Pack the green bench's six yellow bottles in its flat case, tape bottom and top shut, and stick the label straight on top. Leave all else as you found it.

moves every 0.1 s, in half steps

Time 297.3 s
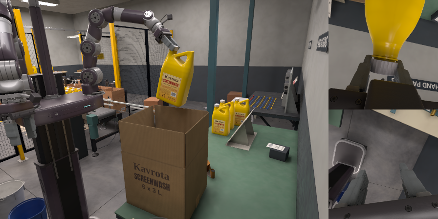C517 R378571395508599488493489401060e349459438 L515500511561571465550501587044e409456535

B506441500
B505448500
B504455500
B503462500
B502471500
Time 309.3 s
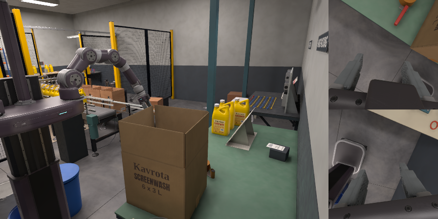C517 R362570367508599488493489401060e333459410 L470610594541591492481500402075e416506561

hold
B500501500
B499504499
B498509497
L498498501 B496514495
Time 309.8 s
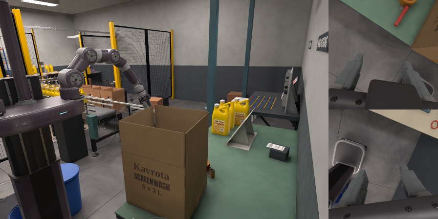C517 R362571369508599488493489401060e334459412 L472609595541591492480500402075e417507562

B495519494
B494524493
B493529492
B491533490
B490537489
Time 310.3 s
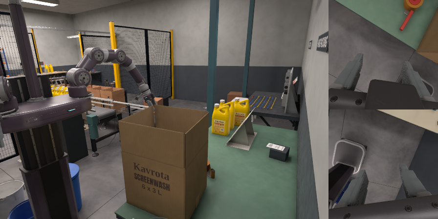C517 R364570382508599488490489401060e337459425 L480610605541591491478500403075e424506573

B489542487
B489546486
B488549485
B487553484
B486556483
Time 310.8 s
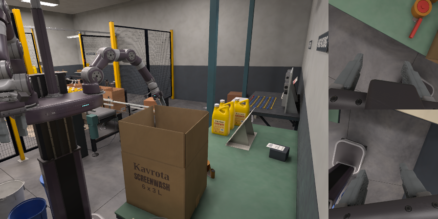C517 R368570405507599488484489402060e343459448 L496609621541591489472500404075e438506592

B485559483
B484561482
B484564481
B484566480
B484567480
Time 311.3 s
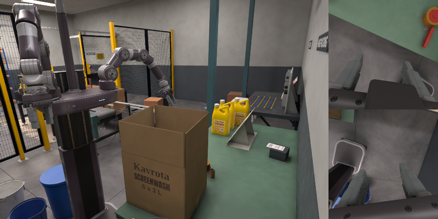C517 R376570435506599487478489403060e353459479 L518610642540591486466500406075e457506616

B483569479
B483570479
B483570479
B483570479
B482571479
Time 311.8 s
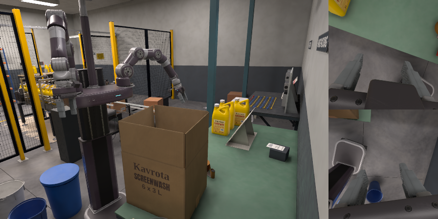C517 R386570468505599487470489405060e367459512 L544610662538591483459500409075e481506641

B482570479
B483569479
B484568479
B484566480
B484564481
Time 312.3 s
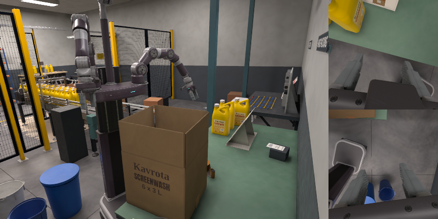C517 R399570498504599486463489408060e383459544 L571610680537591480452500412075e507506664

B485562481
B485560482
B486557483
B486554484
B487550485
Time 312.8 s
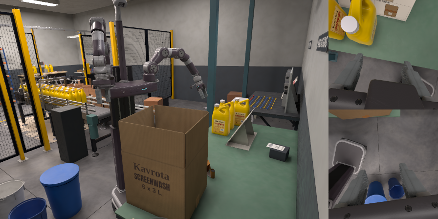C517 R412570523503599486457489410060e399459571 L595610694535591477446500416075e530506682

B488546486
B490543487
B490539488
B491534490
B492530491
